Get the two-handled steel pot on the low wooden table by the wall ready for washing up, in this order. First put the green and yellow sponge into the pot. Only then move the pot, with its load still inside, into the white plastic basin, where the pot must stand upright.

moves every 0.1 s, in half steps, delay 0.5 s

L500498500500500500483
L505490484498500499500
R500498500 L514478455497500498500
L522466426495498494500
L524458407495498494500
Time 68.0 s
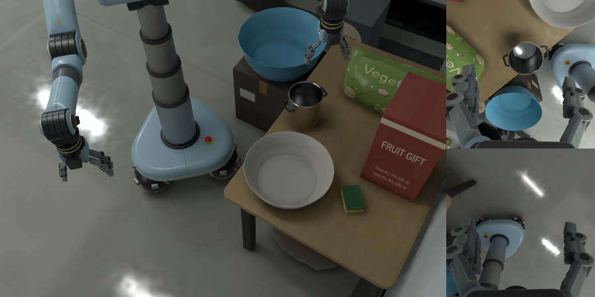C555 R384758411500600500402500482104e370714488 L563763514500600501402500483104e558692592

L525454398493498492500
L526452394493498492500
L528450395493498490500
L526450394493498490500
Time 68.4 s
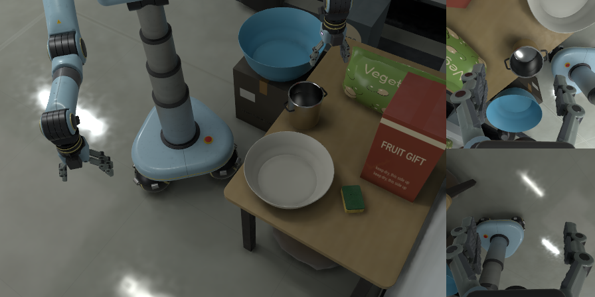C555 R384758411500600500402500482104e370714488 L564760508500600499402500483087e556699589

L528450395493498490500
L528450395493498490500
L528448395493498490500
L528448395493498490500
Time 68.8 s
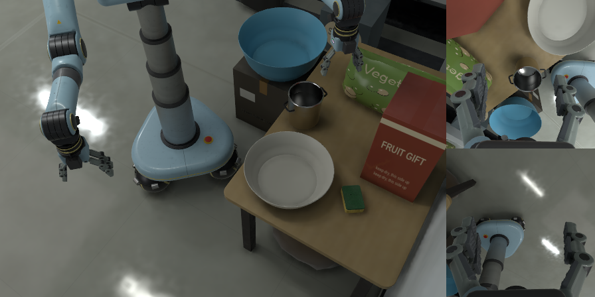C555 R385758411500600500402500482104e370714488 L569752491504600495402503481087e547715568

L529448396493496490500
L529450396493496490500
L526454407492498491500
L522462426493500492500
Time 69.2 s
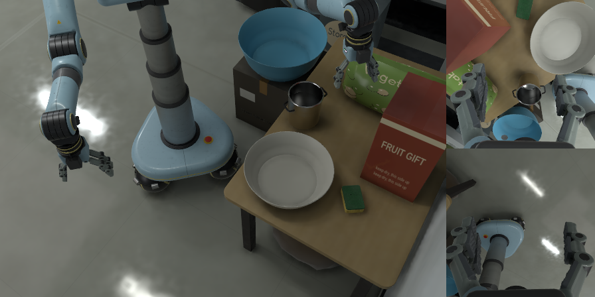C555 R384758411500600500402500482104e370714488 L575741467509599491402507480087e538714542

L514474455495500494500
hold
hold
L503500500
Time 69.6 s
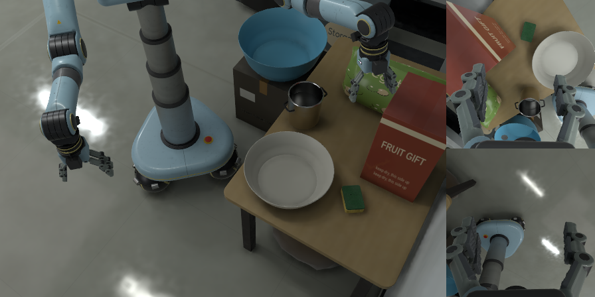C555 R385758411500600500402500482104e370714488 L581732446514598487403511478087e530696520

hold
R499500502
R499502502 L500502500
R499510502e500512500 L500510500e498510499
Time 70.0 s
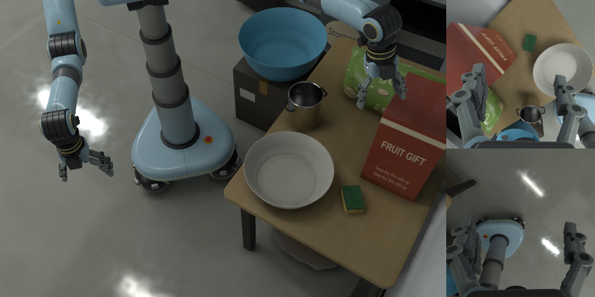C555 R384758411500600500402500482104e370714488 L583728438516597485403513478087e527676512

R500518500e500520500 L500518500e500522500
R499526502e500530500 L499526502e500534500
R500528500e500534500 L502528501e500538500
R500536503e500542500 L500536503e501548498
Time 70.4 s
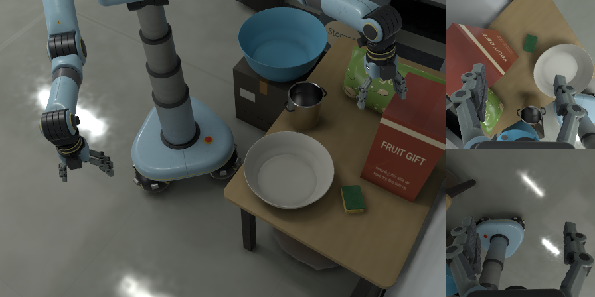C555 R384759411500600500402500482104e370714488 L583728438517597484404513477087e527677512

R502544501e500546500 L500546503e501554498
R500550500e500548500 L500552500e500558500
R500554500e500550500 L500554500e500558500
R499552502e500550500 L499548502e501558498
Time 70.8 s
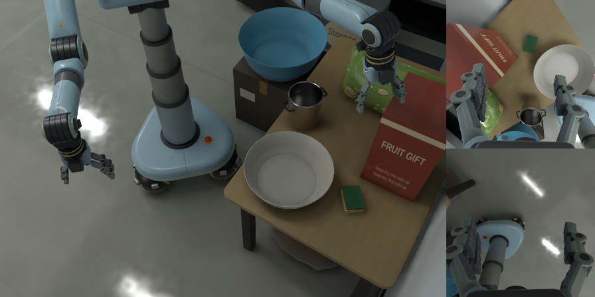C555 R384763411500600500402500482104e370717488 L583732438517597484404513477087e527680512

R499544502e500548500 L499542502e501554498
R499540502e500546500 L499542502e501554498
R499538502e501546498 L500540500e501552498
R500542500e501546498 L500540500e501552498
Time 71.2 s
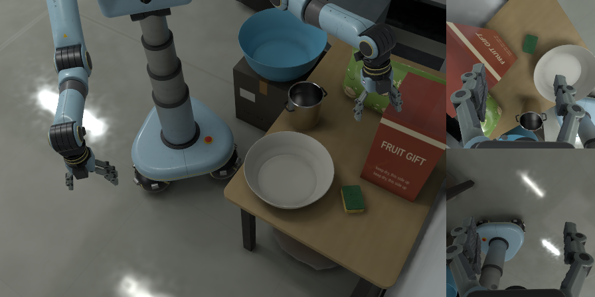C555 R385772411500600500402500482104e370726488 L583742438517597485404513477087e528691512

R500540500e501546498 L500538500e501552498
R500542503e501548498 L499542502e501554498
R500542503e501548498 L499542502e501554498
R500542503e501546498 L499542502e501552498
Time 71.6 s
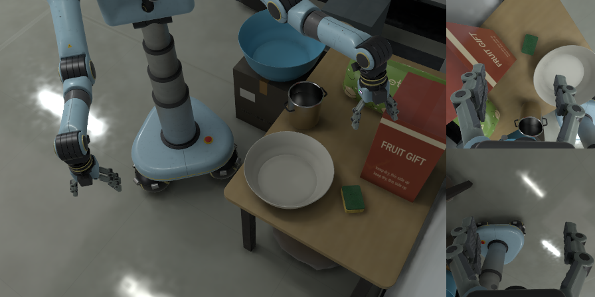C555 R384781411500600500402500482104e370736488 L583751438517597484404513477087e528702512

R500536500e500544497 L499538502e501548498
R500536500e500544497 L500538503e502548497
R499536502e501546496 L502536501501500498500e502548497
R499540502e500548497 L502538501e502550497
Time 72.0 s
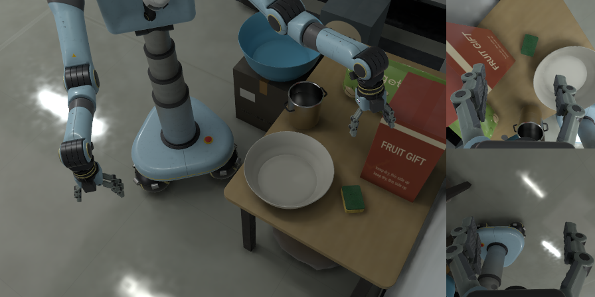C555 R384790411500600500402500482104e370746488 L583760438517597484404513477087e528713512

R500540500e500548497 L500538500e502552497
R500542500e501548496 L499542502e504554498
R500542500e501548496 L499544502e504554498
R499542502e500548497 L499542502e504554498
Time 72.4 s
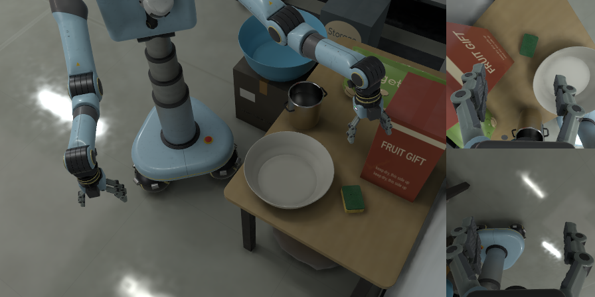C555 R385798411500600500402500482104e370755488 L583768438517597485404513477087e529723512

R499540502e500548497 L499538502e504550498
R499540502502500501500e501548496 L499538502e504550498
R500540500e501548496 L500540500e504552498
R502540501e501552496 L500542500e504554498
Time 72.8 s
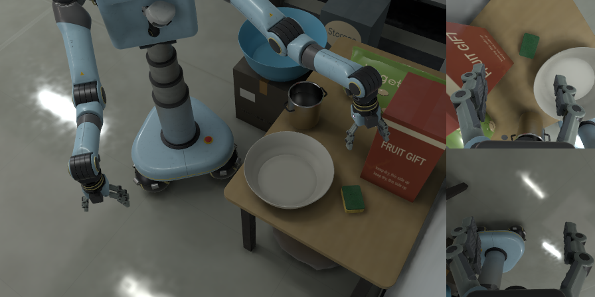C555 R385806411500600500402500482104e370764488 L583776438518597485404514477087e529734511

R502540501e500554497 L500542500e504554498
R499544502e500554497 L499544502e506556499
R500544500e500554497 L499544502e506556499
R500546500e500554497 L500544500e506556499
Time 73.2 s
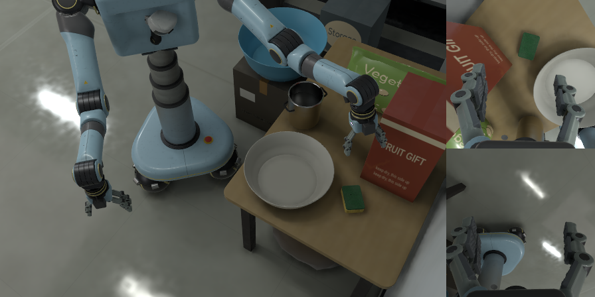C555 R384815411500600501402500482104e370774487 L583784438518597485404514477087e530745511

R500542500e500554497 L502542501e507554498
R499542502e500554497 L500544503e507554498
R499540502e500552497 L499540502e507554498
R499540502e500552497 L499540502e507552498
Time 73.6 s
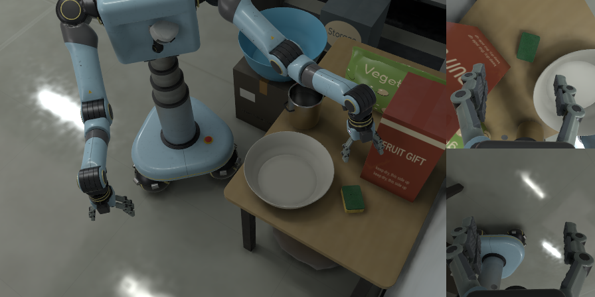C555 R384824411500600501402500482104e370784487 L583793438518597485404514478087e531756511

R500540500e501552496 L500540500e507552498
R500542500e501554496 L499544502e507554498
R500546500e500554497 L500544500e507556498
R499548502e500554497 L499542502e507554498
